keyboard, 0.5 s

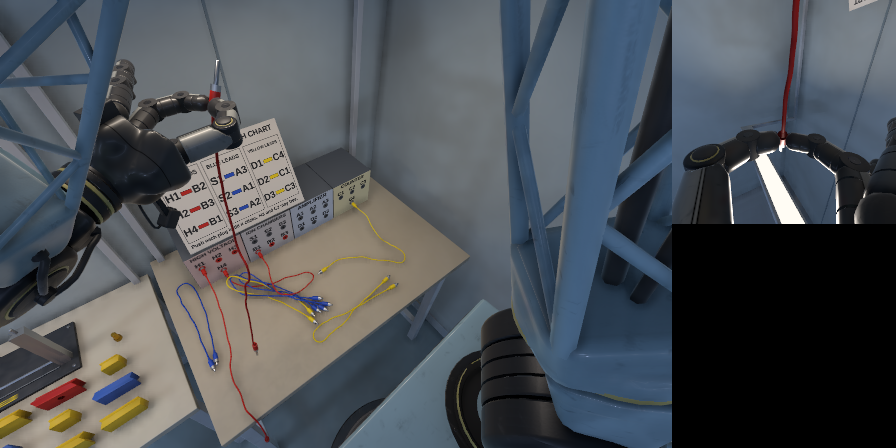R -168 196 394, 41 -3 91, -91 0 41, 6, tips 0 -17 158, 30 127 155, 0 12 161, -30 126 156. Camera 952, 0 75 67, 100 0 0

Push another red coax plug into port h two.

> r4 x6
